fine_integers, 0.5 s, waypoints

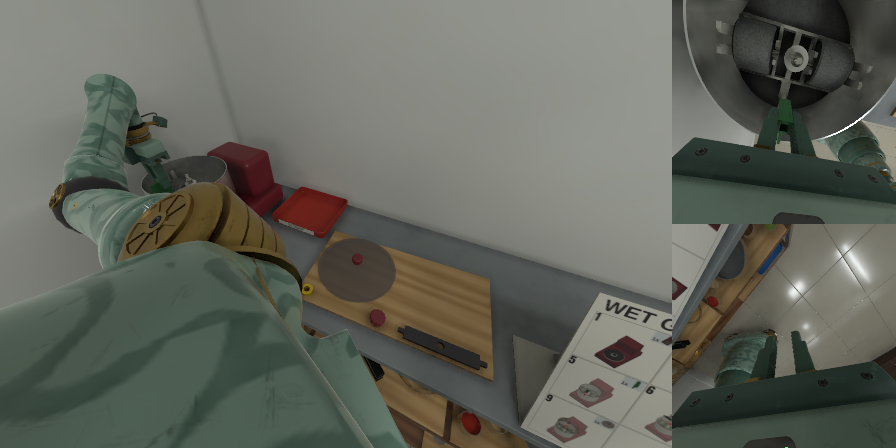R 498 -361 145, 0 0 -100, 10 -100 0, 22. L -80 772 245, 0 0 -100, 63 -78 0, 17. Base. Head 64 43. Camera 110 75 599, 32 66 -68, 90 -44 0
49794,-36122,14511,31354,1495,-35,2187,-8020,77208,24516,-29627,-10441,-46,1707,0,0,0,11190,7522

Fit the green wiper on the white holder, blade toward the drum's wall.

49822,-36069,14451,31369,1553,-125,2187,-8020,77208,24116,-29615,-10536,-8,31,-8,-1,1,11153,7525
